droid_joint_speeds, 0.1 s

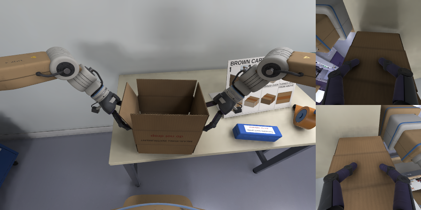R joints 90 37 -107 82 -51 34 -34, 407 -165 161, -17 58 -80, -98 0 21, 55, tips 0 -36 146, 0 35 146. L joints 86 29 -101 81 -53 29 -29, 408 108 161, -17 -59 -79, 98 0 -22, 47, tips 0 34 145, 0 -30 146. Torso joints 551. Base. Head 0 50. Camera 94 7 636, 64 0 -77, 0 -100 1

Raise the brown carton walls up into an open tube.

[0.00, -0.01, 0.02, 0.03, 0.00, -0.03, 0.04, 0.56, 0.000, 0.000, 0.000, 0.000, 0.000, 0.000, 0.00, 0.04, 0.00, 0.03, 0.01, 0.00, -0.01, 0.58, 0.000, 0.000, 0.000, 0.000, 0.000, 0.000, 0.000, 0.081, -0.195, 0.18, 0.00, 0.00]
